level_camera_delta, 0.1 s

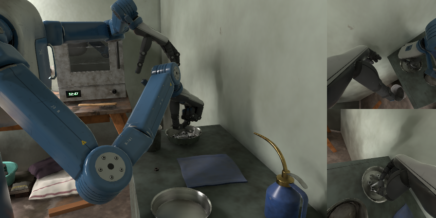R 70 417 1049, -1 100 0, 66 0 75, 0, tips 24 54 155, 27 78 157, 9 64 89, -15 61 79, -31 60 72. L -31 186 1170, 0 100 0, -98 0 -19, 136, tips 21 15 175, 30 -149 177, 6 -149 178, -18 -150 173, -40 -147 146. Camera 471, -1 30 95, 100 2 0

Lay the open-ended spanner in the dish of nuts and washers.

R501500499t501505497i501495497m500500500r500501500l501500500 L500500500500500500500
